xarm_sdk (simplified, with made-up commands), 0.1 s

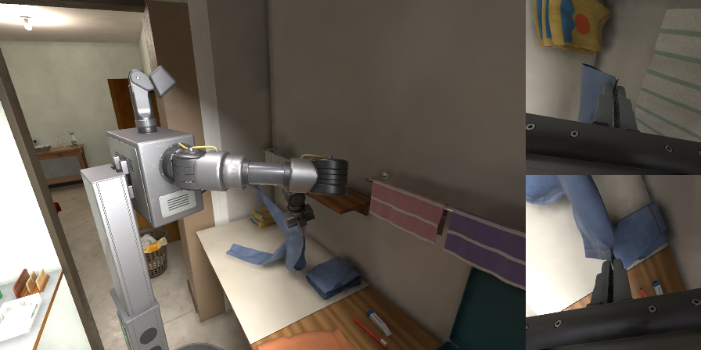R 484 -324 293, 34 6 -94, 82 -51 26, 3. L 663 183 311, 74 -8 -67, 65 -21 73, 5. Base. Camera -247 -925 874, 62 71 -33, 74 -67 -5
right.set_servo_cartesian([483.6, -323.9, 292.5, 164.4, -12.9, 61.9])
right.set_gripper_position(24)
left.set_servo_cartesian([663.4, 183.0, 310.6, 132.6, -6.0, 78.4])
left.set_gripper_position(35)
base.move(0.0, 0.0, 0.0)

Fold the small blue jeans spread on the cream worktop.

right.set_servo_cartesian([485.5, -330.6, 264.4, 164.1, -11.4, 62.5])
right.set_gripper_position(36)
left.set_servo_cartesian([663.8, 176.2, 296.3, 134.2, -5.6, 78.2])
left.set_gripper_position(52)
base.move(0.1, 0.0, 0.0)
